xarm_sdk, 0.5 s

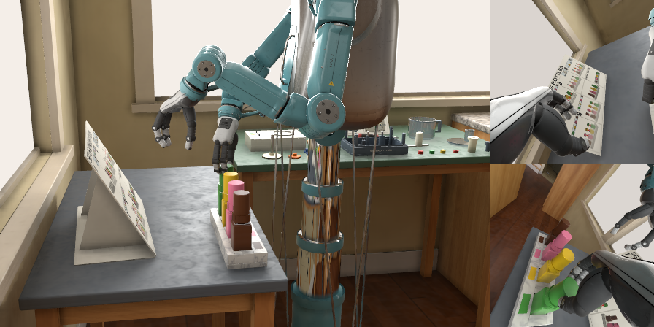R 289 183 167, 0 0 -100, 34 94 1, 30, tips 15 23 124, 21 69 125, 4 67 125. L 401 336 274, 0 0 -100, -87 50 0, 49, tips 15 -15 124, 21 -79 126, 4 -79 125. Base. Camera 233 1664 588, 0 -96 -26, -100 -1 1
right.set_servo_cartesian([289.2, 183.3, 167.4, 179.7, 0.2, 160.0])
right.set_gripper_position(264)
right.move_thumb(14.8, 23.0, 124.3)
right.move_index(21.0, 68.5, 125.3)
right.move_middle(4.4, 67.1, 125.0)
left.set_servo_cartesian([400.7, 336.3, 274.0, 179.9, 0.3, -120.0])
left.set_gripper_position(433)
left.move_thumb(15.4, -15.0, 124.2)
left.move_index(20.9, -78.6, 125.6)
left.move_middle(4.1, -79.2, 125.4)
base.move(0.0, 0.0, 0.0)

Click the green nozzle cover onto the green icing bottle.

right.set_servo_cartesian([289.3, 182.5, 167.1, 179.6, 0.2, 159.1])
right.set_gripper_position(323)
right.move_thumb(14.6, 19.0, 124.4)
right.move_index(21.3, 71.5, 125.6)
right.move_middle(4.3, 69.8, 125.0)
left.set_servo_cartesian([400.6, 336.3, 273.8, 179.9, 0.2, -120.0])
left.set_gripper_position(438)
left.move_thumb(15.5, -14.1, 124.2)
left.move_middle(4.1, -79.8, 125.4)
